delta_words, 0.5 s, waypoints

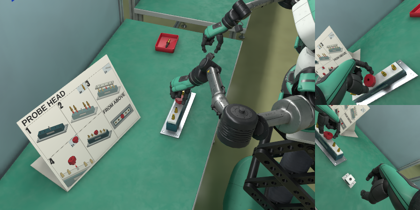R 239 893 1219, 0 100 0, -100 0 6, 19, tips 15 23 124, 15 71 126, 6 43 74, -10 41 66, -21 39 59. L 93 944 968, 0 100 0, 95 0 -33, 12, tips -4 -27 124, 34 -65 125, 6 -44 70, -10 -40 62, -22 -41 56. Base. Camera 1036, 0 71 70, 100 0 0

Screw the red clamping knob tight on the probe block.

R right 0 close 1t500500500i500499500m500500500r500500500l500500500 L right 0 tipaway 0 open 14t522509500i481491500m500500500r500499499l501500499 B500500500
